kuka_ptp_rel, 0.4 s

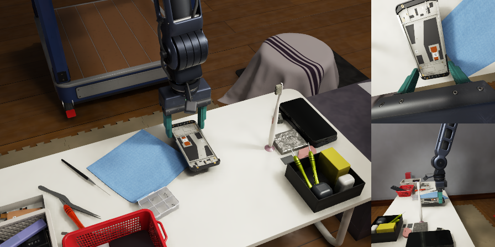R joints -4 86 1 76 -2 18 8, 877 -21 40, 0 0 -100, -2 -100 0, 72. Camera 1554 -300 716, -68 28 -67, 39 92 -1

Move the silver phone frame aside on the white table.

PTP_REL {A1 -2.00, A2 0.12, A3 -0.18, A4 -0.44, A5 0.62, A6 0.31, A7 1.38}
GRIP(60.0)
